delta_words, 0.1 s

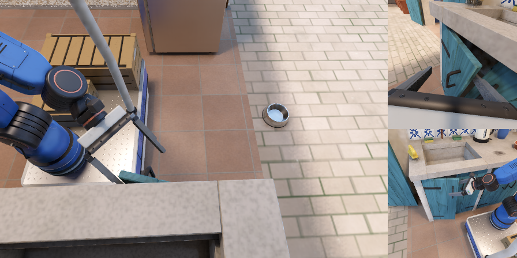R -120 571 177, 64 57 -52, -63 -1 -78, 128. Camera 1307, 3 89 46, 100 -3 0

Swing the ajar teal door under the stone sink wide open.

R right 8 away 25 ccw 1
